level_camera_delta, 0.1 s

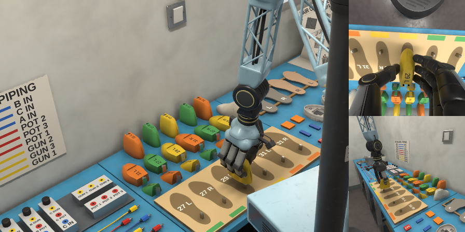R 127 959 1231, -9 99 10, -76 0 -65, 32, tips 0 -27 175, 30 22 177, 0 28 178, -30 27 178. Camera 1067, -5 53 85, 100 9 0

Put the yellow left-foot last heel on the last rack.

R503503496500500500485t500520493i500493498m500485496r500488497
